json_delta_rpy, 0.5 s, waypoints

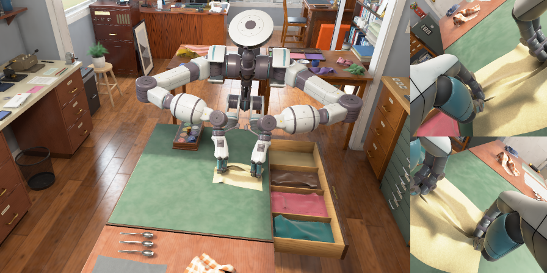R 712 -86 821, 0 0 -100, 99 12 0, 0, tips 22 52 150, 28 71 153, 6 71 153. L 721 83 819, 1 0 -100, -100 10 -1, 0, tips 23 -55 149, 31 -71 153, 6 -68 152. Base. Camera 1984 13 1849, -83 -12 -55, -14 99 0

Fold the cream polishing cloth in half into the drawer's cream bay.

{"right": {"position": {"x": 2.5, "y": 0.2, "z": -2.1}, "rotation": {"roll": 0.0, "pitch": 0.1, "yaw": 0.0}, "thumb": {"thumb_x": 2.7, "thumb_y": 22.2, "thumb_z": -8.9}, "index": {"index_x": 1.4, "index_y": -19.1, "index_z": -7.7}, "middle": {"middle_x": 0.2, "middle_y": -7.8, "middle_z": -2.9}}, "left": {"position": {"x": 3.3, "y": -0.1, "z": -0.8}, "rotation": {"roll": 0.1, "pitch": -0.1, "yaw": 0.1}, "thumb": {"thumb_x": 1.1, "thumb_y": -13.3, "thumb_z": -4.8}, "index": {"index_x": -1.4, "index_y": 12.7, "index_z": -4.1}, "middle": {"middle_x": 0.9, "middle_y": 4.0, "middle_z": -1.0}}, "base": {"forward": 0.0, "left": 0.1, "turn_left": 0.0}}
